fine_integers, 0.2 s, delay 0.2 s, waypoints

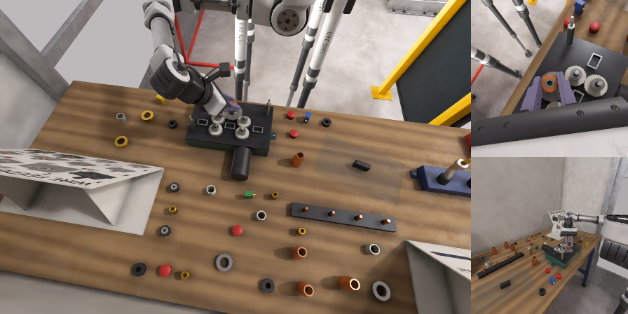R 489 -128 97, -42 52 -74, 78 63 1, 26. Base. Camera 911 -53 609, -44 -7 -90, -16 99 0
48898,-12843,9701,-10507,-22167,-4095,2638,0,0,0

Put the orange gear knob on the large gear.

48894,-12824,9757,-10544,-22169,-4136,3838,15,14,2
